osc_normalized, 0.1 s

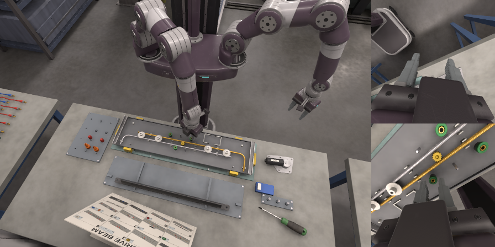R 337 35 81, 0 -1 -100, -54 -84 1, 24. L 193 525 154, -1 -1 -100, 72 70 -1, 55. Base. Camera 805 87 1015, -49 -8 -87, -12 99 -2

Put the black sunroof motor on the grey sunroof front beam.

[0.007, -0.065, 0.118, 0.003, -0.003, -0.041, 0.50, 0.057, -0.021, -0.017, 0.004, 0.001, -0.282, -0.16, 0.000, 0.000, 0.000]
